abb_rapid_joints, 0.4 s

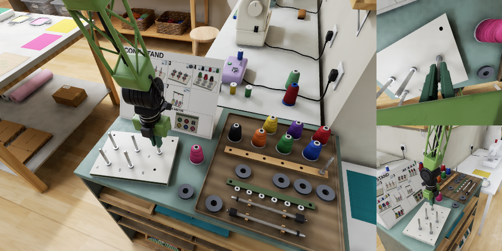R joints -13 54 110 -1 15 2, 794 171 67, 0 0 -100, 20 -98 0, 8. Torso joints 855. Camera 462 -209 683, 55 40 -73, 54 -84 -6
MoveAbsJ [-13.2,54.3,110.3,-0.8,15.4,2.1], vmax, fine, tool0;
g_MoveTo 8.2;
Set_torso [854.9];

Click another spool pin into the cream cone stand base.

MoveAbsJ [-13.2,54.2,110.3,-0.1,15.3,1.4], vmax, fine, tool0;
g_MoveTo 26.4;
